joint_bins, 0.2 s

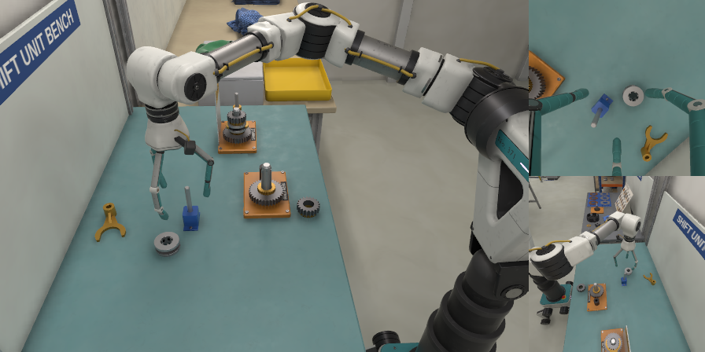R joints 111 25 -102 78 106 -89 40, 691 -129 137, -1 0 -100, 98 19 -1, 107, tips 0 -60 199, 52 30 199, -53 30 199. Torso joints 302. Base. Camera 525 552 723, -3 -79 -62, -100 3 0

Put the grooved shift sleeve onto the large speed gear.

115 117 127 110 121 136 124 157 128 128 128 128 128 128 128 128 128 128 128 128 128
